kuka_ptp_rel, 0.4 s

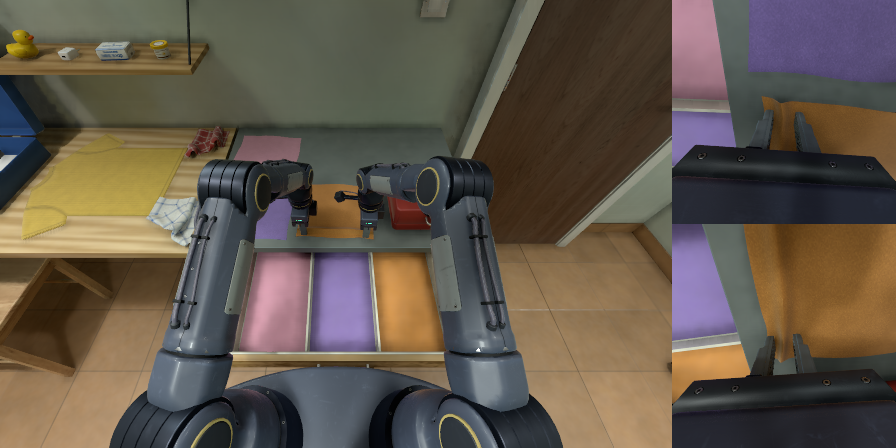R joints -11 70 -6 63 -18 52 -66, 602 -96 794, 0 0 -100, 100 -5 0, 23. L joints -15 72 -16 59 -5 53 100, 615 101 794, 0 0 -100, 100 -5 0, 26. Torso joints 530. Base. Head 0 52. Camera 48 0 1536, 61 0 -79, 0 -100 0

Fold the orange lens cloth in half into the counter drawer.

R: PTP_REL {A1 -0.12, A2 -0.39, A3 0.03, A4 0.17, A5 0.01, A6 0.23, A7 0.02}
R: GRIP(21.6)
L: PTP_REL {A1 -0.18, A2 -0.43, A3 -0.04, A4 0.19, A5 0.01, A6 0.25, A7 0.02}
L: GRIP(21.4)
